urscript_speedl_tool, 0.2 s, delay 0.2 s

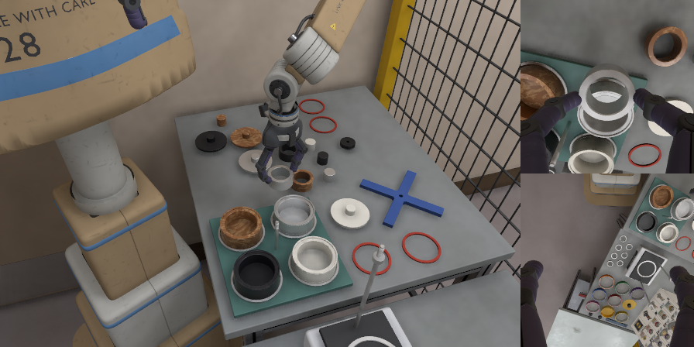R -178 155 341, 0 100 0, 78 0 63, 126, tips 0 -74 146, 0 74 147. L 42 623 659, 0 100 0, 85 0 53, 51, tips 0 34 146, 0 -34 146. Base. Camera 740, -1 69 72, 100 1 0

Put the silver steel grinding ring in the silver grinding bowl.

speedl(in_tool([0.002, 0.001, -0.001, 0.00, 0.00, 0.00]), a=5) # right
rq_move(0) # right
set_thumb([0.000, 0.000, 0.000]) # right
set_index([0.000, 0.000, 0.000]) # right
speedl(in_tool([-0.107, -0.009, 0.015, 0.00, 0.00, 0.00]), a=5) # left
rq_move(182) # left
set_thumb([0.000, 0.000, 0.000]) # left
set_index([0.000, 0.000, 0.000]) # left
set_base([0.000, 0.000, 0.00])
